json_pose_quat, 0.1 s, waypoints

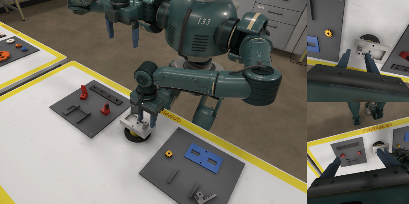R 313 -162 1109, 0 0 -100, 0 100 0, 110. L 429 40 897, 0 0 -100, 2 -100 0, 44. Base. Camera 825 345 1459, -60 -42 -68, -59 80 3
{"right": {"position": [0.313, -0.162, 1.109], "rotation": [0.000, 0.000, -1.000, 0.000], "gripper": 0.110}, "left": {"position": [0.429, 0.040, 0.897], "rotation": [0.001, -1.000, -0.009, 0.001], "gripper": 0.044}, "base": [0.000, 0.000, 0.000]}

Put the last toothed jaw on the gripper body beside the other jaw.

{"left": {"position": [0.431, 0.046, 0.906], "rotation": [-0.001, -1.000, -0.002, 0.002]}}
